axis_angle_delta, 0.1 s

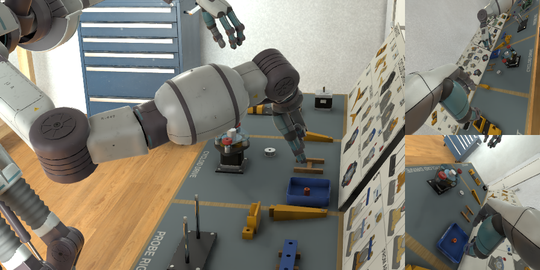R 872 -153 126, 35 3 -93, -7 100 0, 33, tips 21 21 153, 22 95 155, 9 54 92. L 615 338 262, 32 7 -94, -73 65 -20, 50, tips 22 -23 153, 33 -93 155, 9 -93 155. Base. Camera 950 -1467 691, -21 90 -37, 98 22 -4

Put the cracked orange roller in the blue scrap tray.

right position: -1.1 -0.1 4.2; rotation: 0.12 0.95 0.28 0.3; gripper: 3.8; thumb: 0.0 -0.3 0.0; index: 0.0 0.3 0.0; middle: 0.0 0.1 0.1
left position: 0.0 0.0 0.0; gripper: 5.0; thumb: 0.0 0.0 0.0; index: 0.0 0.1 0.0; middle: 0.0 0.0 0.0
